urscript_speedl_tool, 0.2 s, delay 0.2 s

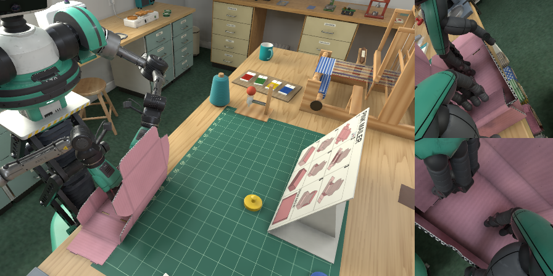R -301 694 567, -37 92 12, 87 39 -29, 76, tips 20 20 125, 21 106 124, 5 117 123, -12 107 121, -28 103 103. L -214 685 681, 0 100 1, 37 -1 93, 51, tips 15 -14 125, 21 -79 126, 4 -81 125, -12 -80 122, -28 -82 109. Base. Camera 1615, 2 64 77, 100 -3 0

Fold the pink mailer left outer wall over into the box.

speedl(in_tool([0.000, 0.000, 0.000, 0.00, 0.00, 0.00]), a=5) # right
rq_move(54) # right
set_thumb([0.000, 0.000, 0.000]) # right
set_index([0.000, 0.000, 0.000]) # right
set_middle([0.000, 0.000, 0.000]) # right
set_ring([0.000, 0.000, 0.000]) # right
set_little([0.000, 0.000, 0.000]) # right
speedl(in_tool([-0.002, 0.000, 0.002, 0.00, -0.01, 0.02]), a=5) # left
rq_move(124) # left
set_thumb([0.000, 0.000, 0.000]) # left
set_index([0.000, 0.000, 0.000]) # left
set_middle([0.000, 0.006, 0.000]) # left
set_ring([0.000, 0.000, 0.000]) # left
set_little([0.000, 0.000, 0.000]) # left
set_base([0.000, 0.000, 0.00])
